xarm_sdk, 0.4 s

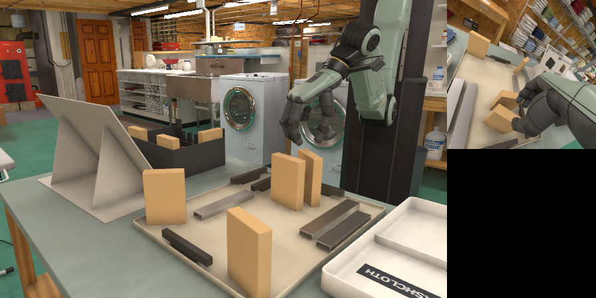R 493 -142 170, 0 -1 -100, 61 -79 1, 35, tips 20 29 148, 31 83 150, 8 83 150, -14 48 80. Base. Camera 1277 37 370, -85 -45 -28, -46 89 -2
arm.set_servo_cartesian([493.3, -141.5, 170.2, 179.3, 0.2, 37.5])
arm.set_gripper_position(258)
arm.move_thumb(19.8, 29.3, 148.3)
arm.move_index(31.2, 83.2, 150.1)
arm.move_middle(8.4, 83.5, 150.1)
arm.move_ring(-13.6, 48.3, 79.7)
base.move(0.0, 0.0, 0.0)

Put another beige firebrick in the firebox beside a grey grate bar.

arm.set_servo_cartesian([497.3, -131.6, 157.6, 179.8, -0.1, 38.9])
arm.move_thumb(19.6, 29.3, 148.3)
arm.move_index(30.8, 83.8, 149.8)
arm.move_middle(8.4, 84.0, 149.8)
arm.move_ring(-13.7, 48.4, 79.0)
base.move(0.3, 0.0, 0.0)
